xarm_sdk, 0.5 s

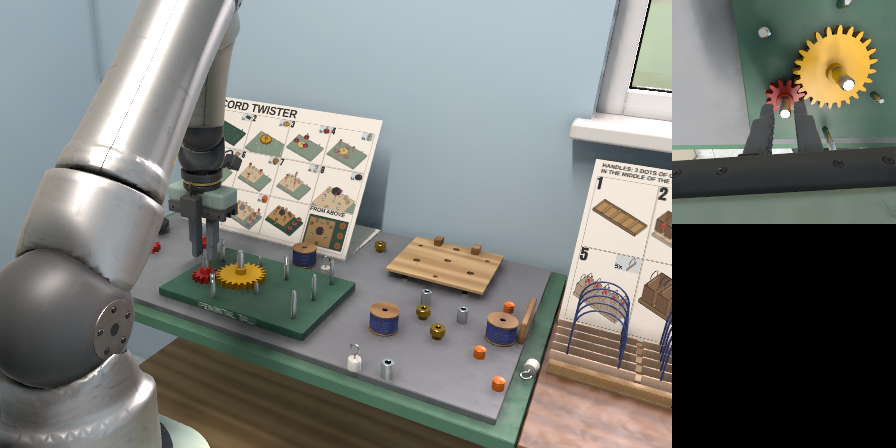R 520 233 85, 0 0 -100, 7 -100 0, 20. Base. Camera -250 -387 539, 84 40 -38, 44 -89 5
arm.set_servo_cartesian([520.4, 233.1, 85.3, -179.8, 0.0, 4.1])
arm.set_gripper_position(153)
base.move(0.0, 0.0, 0.0)

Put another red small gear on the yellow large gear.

arm.set_servo_cartesian([549.7, 318.3, 119.3, -179.8, 0.0, 2.5])
arm.set_gripper_position(230)
base.move(-0.1, 0.0, 0.0)
